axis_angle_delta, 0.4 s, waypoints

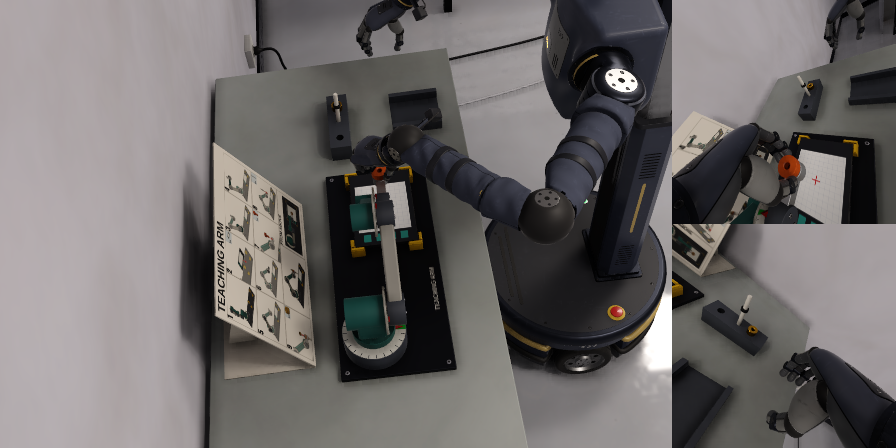R 477 -237 131, 0 1 -100, 100 1 0, 52, tips 15 13 124, 21 80 126, 4 80 125, -12 81 122, -28 82 109. L 523 179 175, -1 -4 -100, -68 73 -3, 26, tips 16 -28 124, 24 -69 126, 7 -68 124, -10 -43 56, -22 -42 51. Base. Camera 521 1337 1625, 6 -58 -81, -99 6 -12

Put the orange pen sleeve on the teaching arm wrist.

right position: 0.0 0.0 0.0; gripper: 5.2; thumb: 0.1 -0.1 0.0; index: 0.0 -0.1 0.0; middle: 0.0 -0.1 0.0; ring: 0.0 0.0 0.0; little: 0.0 0.0 0.0
left position: 0.2 -0.1 -0.1; rotation: 0.00 0.00 -1.00 37.5; gripper: 1.1; thumb: 0.2 -1.9 -0.6; index: -0.2 1.4 -0.4; middle: 0.0 0.6 -0.2; ring: 0.0 0.0 0.0; little: 0.1 0.0 0.1
base: 0.0 0.0 0.0
